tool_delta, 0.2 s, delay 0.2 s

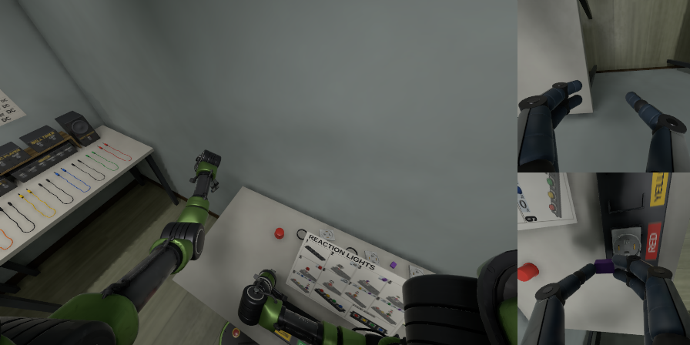R 28 879 162, 6 99 11, -50 13 -86, 22, tips 0 -19 144, 12 20 146, -12 20 146. L -262 785 599, -1 100 0, -79 -1 61, 62, tips 0 40 145, 12 -39 146, -12 -39 146. Base. Camera 995, 0 75 66, 100 0 0

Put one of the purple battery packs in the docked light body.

R493503499500501500486t500512496i500490497m500490497 L505507503501500500501t500500499 B491484478
